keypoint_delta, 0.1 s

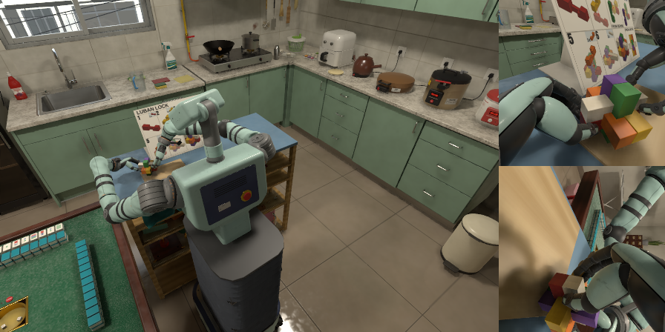R -501 858 1107, -60 80 -5, 7 -1 -100, 28, tips 14 18 105, 19 59 105, 4 59 106. L -578 882 1105, 75 66 5, 7 0 -100, 15, tips 14 -24 104, 19 -52 105, 4 -53 105. Base. Camera 927, -1 62 78, 100 1 0

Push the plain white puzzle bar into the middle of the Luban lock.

R501500500499500505499500496t500497500i499502500m499502499 L500500500499500514501500485t504470487i498520491m500510496 B500500500
